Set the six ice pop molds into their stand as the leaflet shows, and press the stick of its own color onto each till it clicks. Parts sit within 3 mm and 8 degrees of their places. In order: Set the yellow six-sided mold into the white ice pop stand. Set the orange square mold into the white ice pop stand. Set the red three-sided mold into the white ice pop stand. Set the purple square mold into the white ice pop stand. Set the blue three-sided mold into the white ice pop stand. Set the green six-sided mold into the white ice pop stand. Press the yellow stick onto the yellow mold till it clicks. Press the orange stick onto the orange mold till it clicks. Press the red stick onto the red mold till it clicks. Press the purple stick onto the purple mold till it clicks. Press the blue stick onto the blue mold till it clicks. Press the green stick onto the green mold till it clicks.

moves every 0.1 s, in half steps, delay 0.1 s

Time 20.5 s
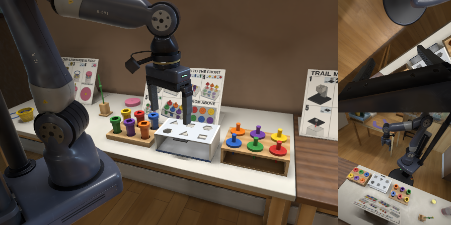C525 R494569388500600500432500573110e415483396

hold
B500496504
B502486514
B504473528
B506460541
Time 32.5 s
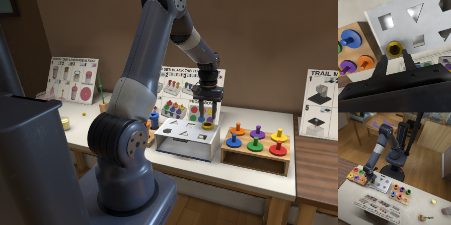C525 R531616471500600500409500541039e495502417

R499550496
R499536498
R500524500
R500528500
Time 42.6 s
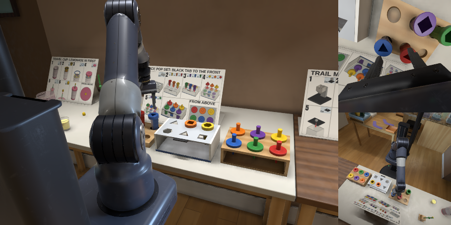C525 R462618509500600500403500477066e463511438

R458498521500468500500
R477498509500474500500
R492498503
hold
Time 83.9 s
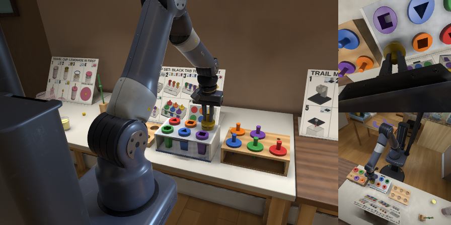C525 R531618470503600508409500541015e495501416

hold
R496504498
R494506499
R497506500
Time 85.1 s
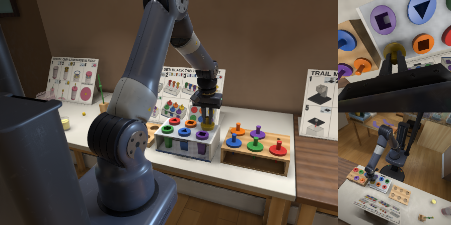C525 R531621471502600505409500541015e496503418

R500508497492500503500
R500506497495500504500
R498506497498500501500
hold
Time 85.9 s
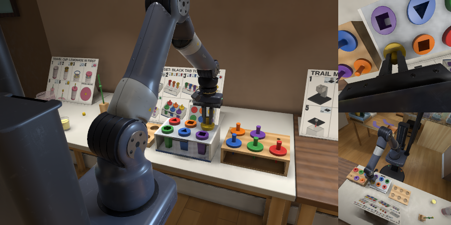C525 R531622471500600500409500541020e497504420

R499500498
hold
hold
R499494498
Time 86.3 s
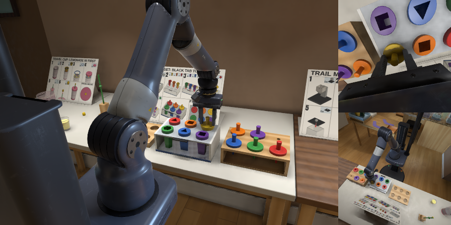C525 R531622471500600500409500541042e497505421

R500474500
R503452500
R516438495
R533438491
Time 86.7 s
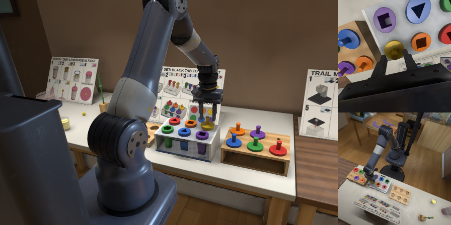C525 R531616471500600500409500541042e495503419

R559460486
R579486482
R590500481
R589506482
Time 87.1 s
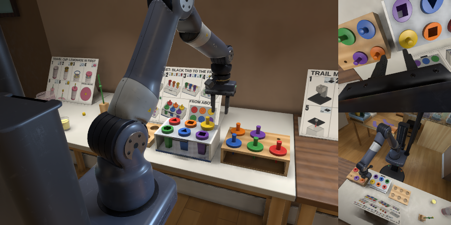C525 R545609468500600500409500541042e499502415

R575520484
R557532486
R533534491
R516528495
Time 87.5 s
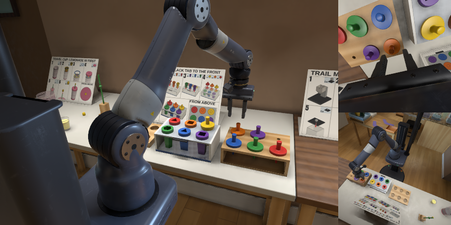C525 R560614465500600500409500541042e509508416

R504516499
hold
hold
hold
hold
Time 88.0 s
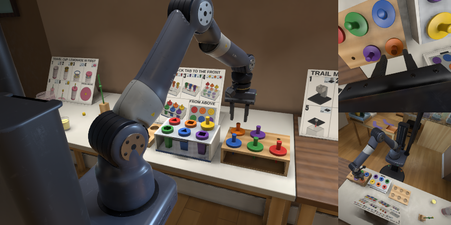C525 R561617465500600500409500541042e511511417

hold
R496498498
hold
R499498498
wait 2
R500524497
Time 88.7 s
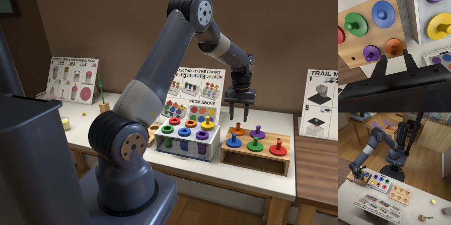C525 R561617465500600500409500541042e511510417

R503548498
R503552498
R500540497
R498522497
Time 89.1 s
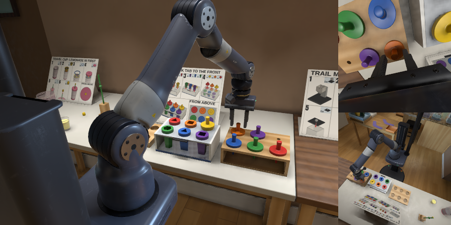C525 R562625465500600500409500541042e513514419

hold
hold
R499498498500500500465
hold
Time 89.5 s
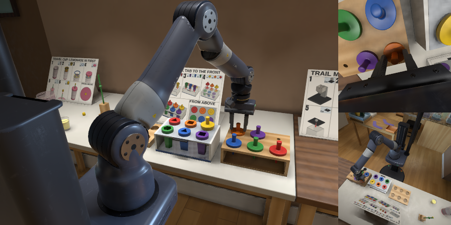C525 R562628465500600500409500541042e514515420

hold
hold
hold
hold
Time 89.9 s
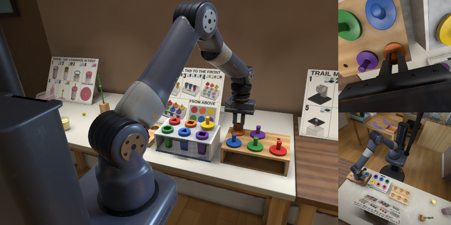C525 R562628465500600500409500541015e514515420

hold
hold
R500470497
R498440497
R496416498
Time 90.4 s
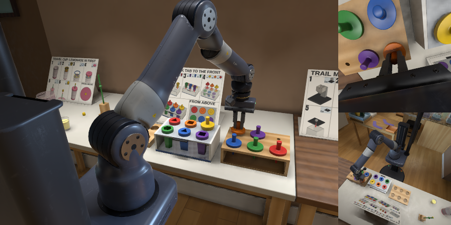C525 R562624465500600500409500541015e513514419

R488408501
R470408507
R448416513
R425436520
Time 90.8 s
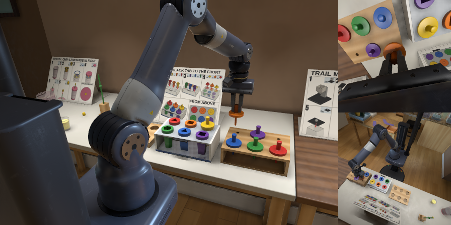C525 R557605466500600500409500541015e506506414

R407456526
R398472530
R395482533
R398496530
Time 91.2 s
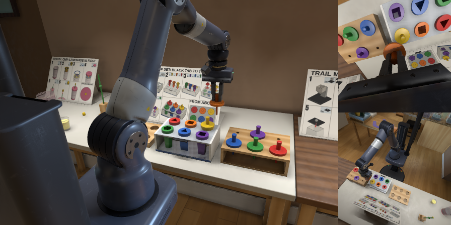C525 R537596472501600500409501541015e494498412

R404508528
R417526522
R433540517
R460542510
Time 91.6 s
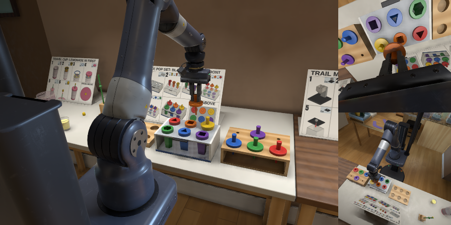C525 R518599478500600500409501541015e486496413

R482534503
R497518500
hold
hold
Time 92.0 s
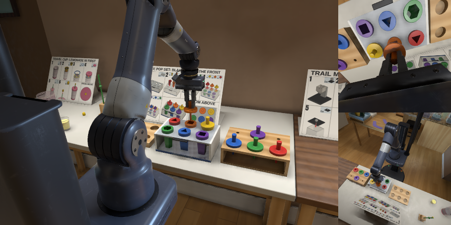C525 R514606479500600500409500541015e485498417

R500498497
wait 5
R500518497504500499500
R499536496508500497500
R498546494509500496500
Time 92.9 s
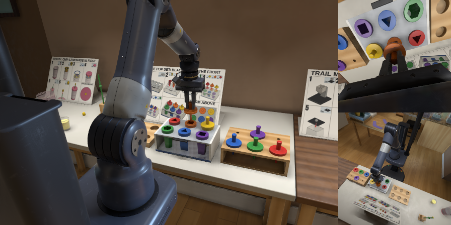C525 R514608479500600502409500541015e485498417

R497544492509500496500
R497538492508500497500
R499526496506500498500
R500514497
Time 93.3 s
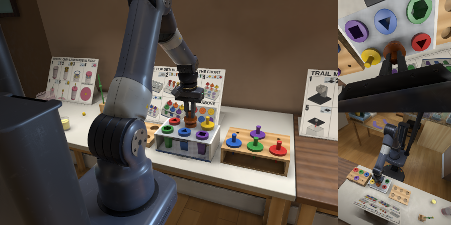C525 R514617478503600507409500541015e486499419

R500504497
hold
hold
R499504498
R499510498
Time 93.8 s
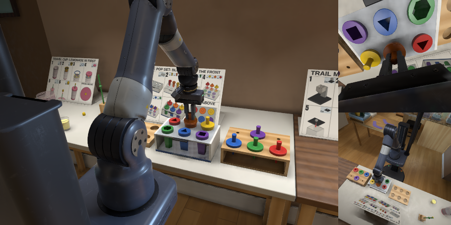C525 R514619478503600508409500541015e486500419

R498508501
R500502503
R502500503
hold
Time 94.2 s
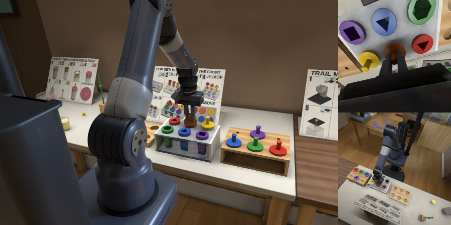C525 R513620478503600508409500541015e487500421

R501504502
R500506500498500501500
R499506498494500502500
R499506498492500503500
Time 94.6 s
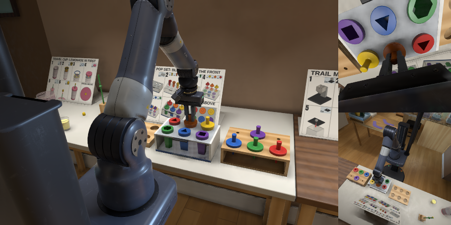C525 R514621479503600508409500541015e487501422

R498508497491500504500
R499510496491502504500
hold
R499508496498500501500
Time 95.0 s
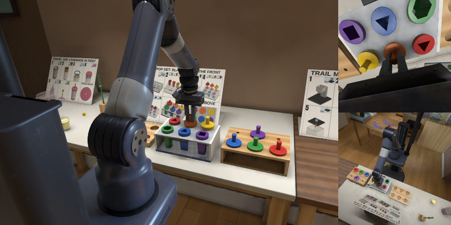C525 R514622479500600501409500541015e488503424

hold
hold
R499508496500500500527
hold
hold
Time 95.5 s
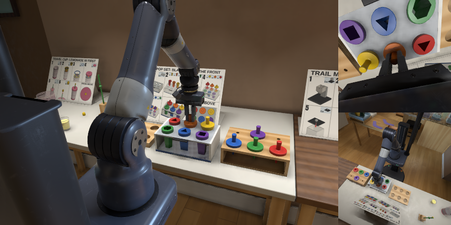C525 R514622478500600500409500541020e488504424

hold
hold
hold
R500486500
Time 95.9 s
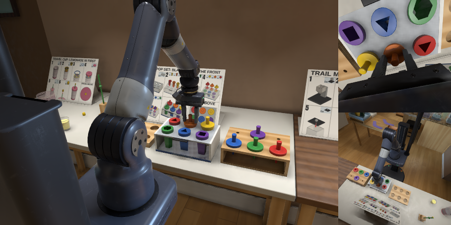C525 R514623478500600500409500541042e488504424

R500460497
R512440489
R532436476
R558452460
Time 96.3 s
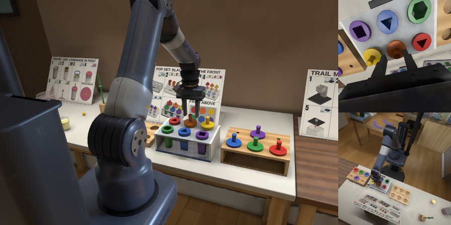C525 R515614477500600501409500541042e487501420

R577474446
R588492438
R593498437
R595500437
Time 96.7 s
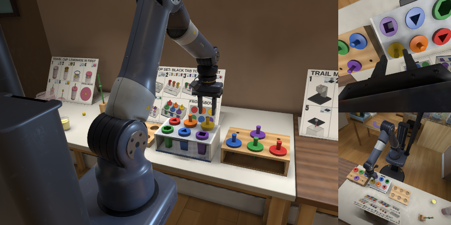C525 R532609466500600501409499541042e492498413

R594502436
R594502436
R589498439
R591500438
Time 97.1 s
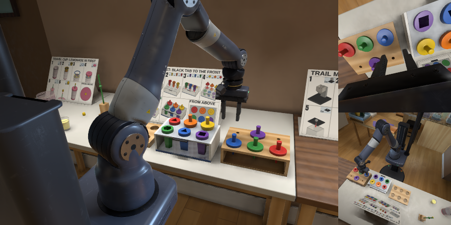C525 R553609452500600501409499541042e502499407

R591504435
R592508433
R590510434
R586514442
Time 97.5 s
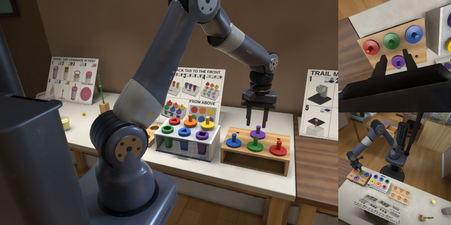C525 R573610438500600501409499541042e512503402

R576518452
R556524464
R532528479
R513522491
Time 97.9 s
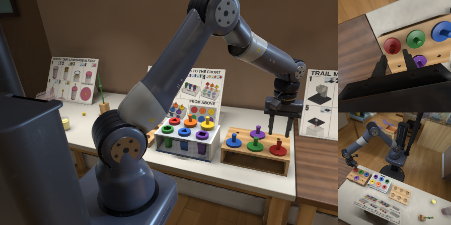C525 R587615429499600501409499541042e522510399

hold
hold
hold
hold
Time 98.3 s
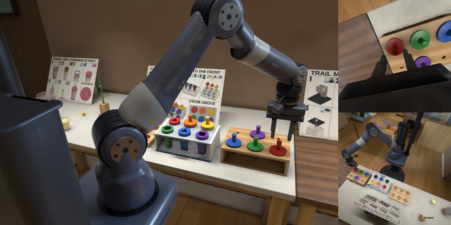C525 R588617428500600500409500541042e524512399

hold
R497500502
hold
hold
hold
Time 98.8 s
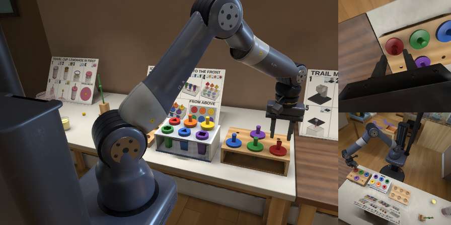C525 R588617429500600500409500541042e524512399

R496520498
R495542496
R498548497
R499538496
R500522497
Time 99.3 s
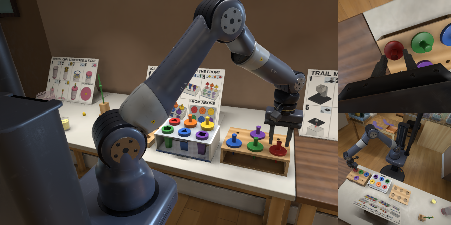C525 R588624428500600500409500541042e526515400

R499506498
hold
R497498500500500500465
hold
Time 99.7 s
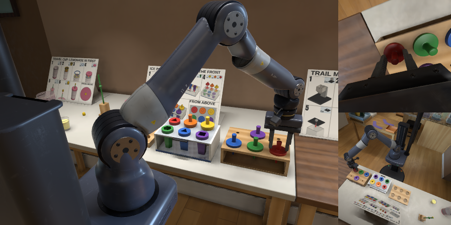C525 R588627428500600500409500541042e528516400

hold
hold
hold
hold
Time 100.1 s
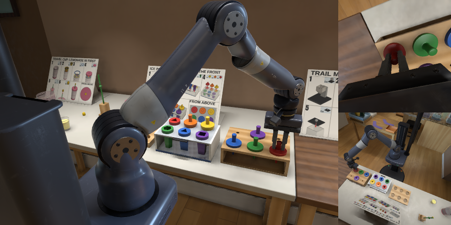C525 R588627428500600500409500541016e527516401

hold
hold
R499472498
R497442500
R495418504
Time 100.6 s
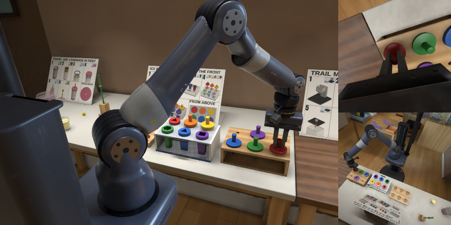C525 R588623428500600500409500541015e527515400

R488406511
R470406520
R448418531
R430440544
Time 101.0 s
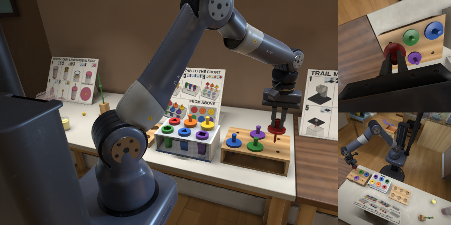C525 R583604431500600500409500541015e518506398

R417460553
R411474555
R410480556
R409486552
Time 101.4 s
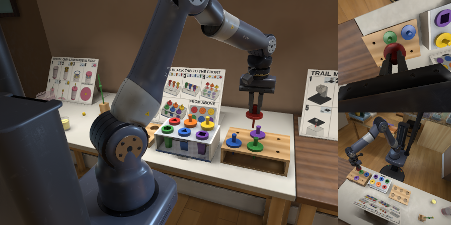C525 R566596443500600500409500541015e506498400

R408492550
R409494555
R412496560
R412496560
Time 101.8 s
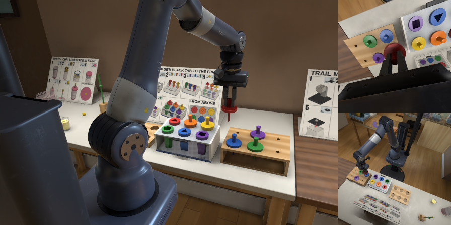C525 R546595455500600500409500541015e495494402

R411498558
R410500556
R412500552
R409500555
